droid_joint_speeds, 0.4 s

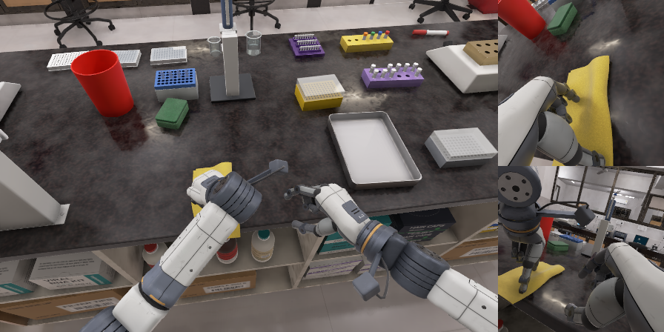R joints -32 53 -10 125 -9 1 69, 357 -130 81, 40 57 -71, 80 15 58, 26, tips 15 18 124, 15 75 125, 6 43 74, -10 40 66, -22 39 60. L joints 19 0 -47 99 -22 -100 68, 426 16 16, 1 -1 -100, -88 -47 -1, 58, tips 17 3 125, 15 -96 125, 6 -43 74, -10 -40 66, -21 -39 60. Torso joints 641. Camera 113 -10 564, 60 -8 -80, -13 -99 0

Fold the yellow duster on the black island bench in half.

[0.00, 0.00, 0.00, 0.00, 0.00, 0.00, 0.00, 0.73, 0.000, 0.000, 0.000, 0.000, 0.000, 0.000, 0.000, 0.000, 0.000, 0.000, 0.000, 0.000, 0.000, 0.000, 0.000, 0.03, -0.01, 0.01, 0.06, 0.00, -0.08, -0.04, 0.38, -0.005, 0.004, 0.000, 0.000, -0.006, -0.001, 0.000, 0.000, 0.000, 0.000, 0.000, 0.000, 0.000, 0.000, 0.000, 0.000]
